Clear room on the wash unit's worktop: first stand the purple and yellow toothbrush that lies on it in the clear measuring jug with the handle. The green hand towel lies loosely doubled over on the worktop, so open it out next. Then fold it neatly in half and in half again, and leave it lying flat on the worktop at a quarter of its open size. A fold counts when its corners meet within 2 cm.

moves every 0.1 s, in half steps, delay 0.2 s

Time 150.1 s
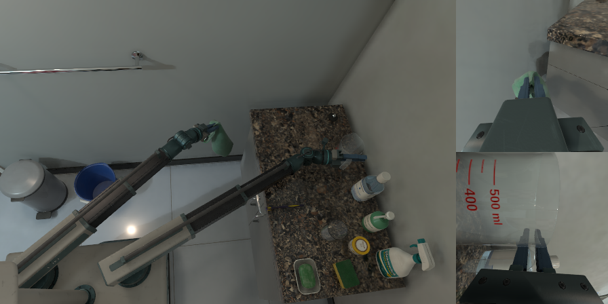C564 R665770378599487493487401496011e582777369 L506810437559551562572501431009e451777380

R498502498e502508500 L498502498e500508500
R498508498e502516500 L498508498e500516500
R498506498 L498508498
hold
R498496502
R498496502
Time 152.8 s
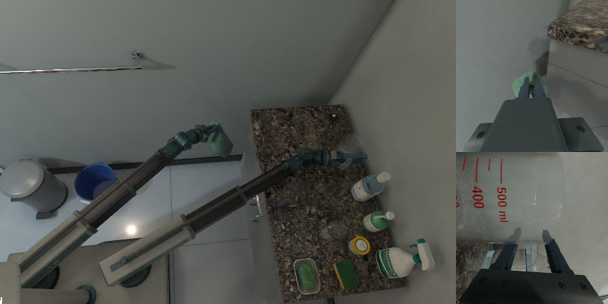C564 R665772378599487493487401496046e582779369 L506812437560551562572501431009e451779380

hold
hold
hold
R490494497
R482494499
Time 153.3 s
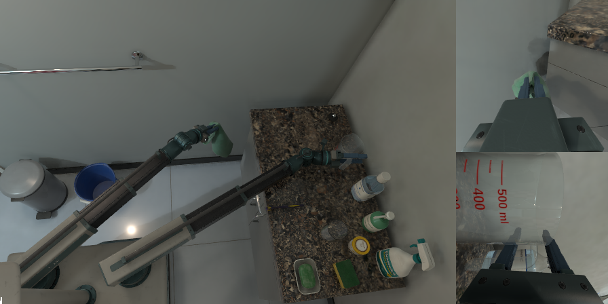C564 R665772379599487493487401496046e582779369 L506812437559551562572501431009e451779380

R476494500
R472494500
R468494498
R466494497
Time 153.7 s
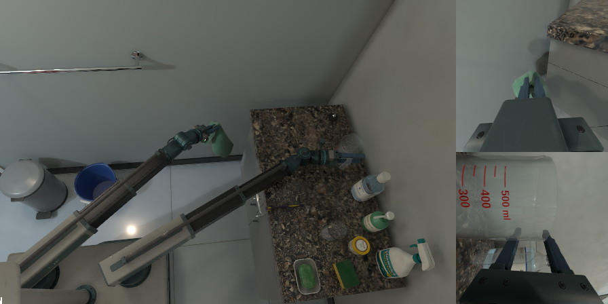C564 R662772379599487493487401496046e579779369 L506812437559551562572501431009e451779380

R466494499
R464494501
R464494501
R464494499
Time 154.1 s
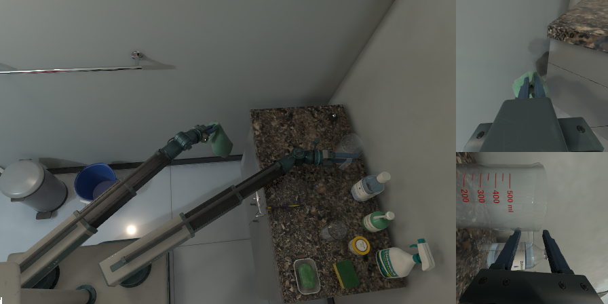C564 R655772379599487493487401496046e572779369 L506812437559551562572501431009e451779380

R466494499
R468494502
R470494502
R472494500
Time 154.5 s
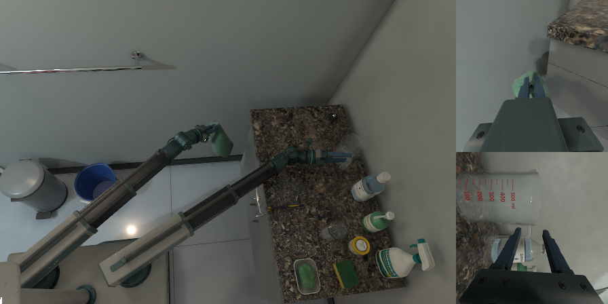C564 R648772380599487493487401496046e565779369 L506812437559551562572501431009e451779380

R474494500
R480494499
R488496497
hold
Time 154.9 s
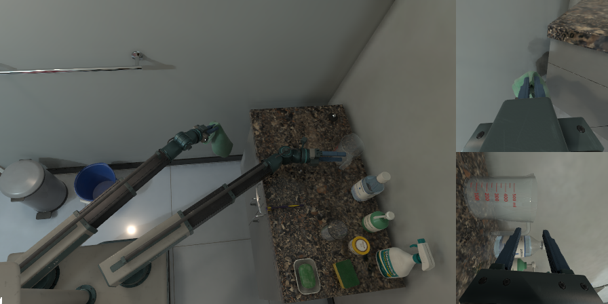C564 R642772380599487493487401496046e559779370 L506812437559551562572501431009e451779380

hold
hold
R498492498 L498492498
R498484498e502492502 L498484498e500492500
R498474498e502480502 L498474498e502480500
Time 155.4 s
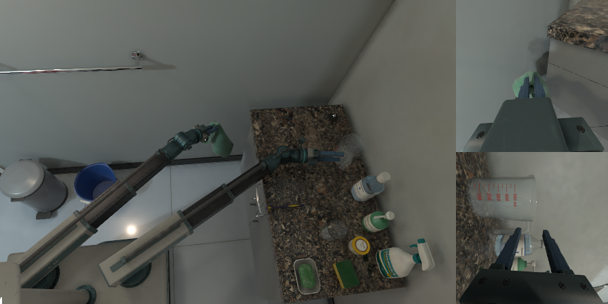C564 R640772380599487493487401496046e558779369 L506812437559551562572501431009e451779380

R498462498e502468500 L498464500e502468500
R498454498e502462500 L498454500e502462500
R498446498e504458500 L498446498e500458498
R498438498e504456500 L498438498e498456496
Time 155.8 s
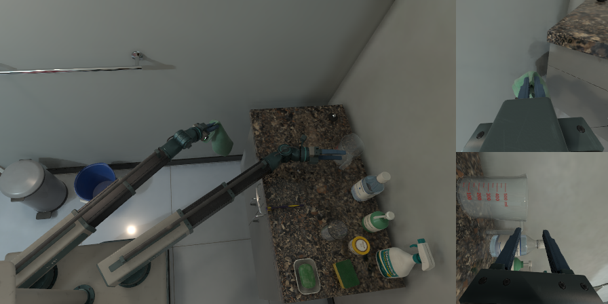C564 R640767380599487493487401496046e558775370 L506807437560551562572501431009e451775380

R498440498e504456500 L498440498e498456496
R498444498e504458500 L498444498e500458498
R498446498e502456500 L498446498e500456500
R498448498e502458500 L498448498e502458500
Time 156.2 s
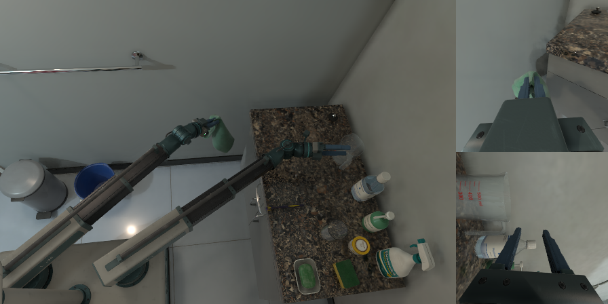C564 R640756380599486493485401496046e558765370 L506796437560549563572501431009e451765380

R498444498e502456500 L498444498e500456500
R498444498e502458500 L498444498e500458500
R498446498e502456500 L498446498e500456500
R498446498e502456500 L498444500e500456500
